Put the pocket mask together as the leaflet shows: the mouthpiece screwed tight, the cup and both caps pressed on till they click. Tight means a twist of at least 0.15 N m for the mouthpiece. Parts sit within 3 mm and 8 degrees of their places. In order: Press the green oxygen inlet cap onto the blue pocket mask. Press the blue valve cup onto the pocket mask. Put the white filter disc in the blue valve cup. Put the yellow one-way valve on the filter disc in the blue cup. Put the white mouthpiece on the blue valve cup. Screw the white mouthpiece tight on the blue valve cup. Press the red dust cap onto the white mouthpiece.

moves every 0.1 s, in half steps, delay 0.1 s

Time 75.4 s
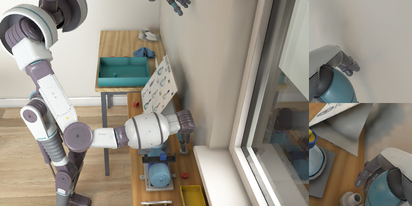C533 R546767572512599501518497598036t521529653i534586655m509586654e431718519 L539623649579557479471505404119t521513652i530370654m506370654e462556735

R498522502
R498512500
hold
Rt500501500
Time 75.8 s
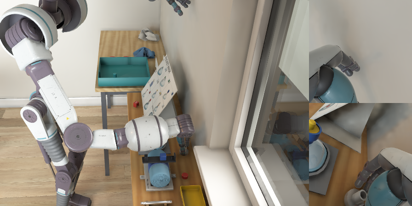C533 R546772572513599501518497598036t521529653i534586655m509586654e430720520 L539623649579557479471505404119t521513652i530370654m506370654e462556735

Rt500504500i500496500m500496500
Rt500508500i500493500m500493500
Rt500510500i500490500m500490500
Rt500510500m500490500
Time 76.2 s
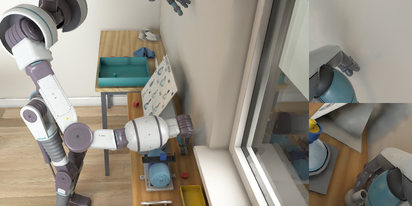C533 R546772572513599501519497598026t522535653i534581655m509581655e430720520 L539623649579557479471505404119t521513652i530370654m506370654e462556735

Rt500504499i500497499m500498499
Rt500499500i500498500m501500500
Rt500500499m500499500
Rt500507498i499497499m500495499
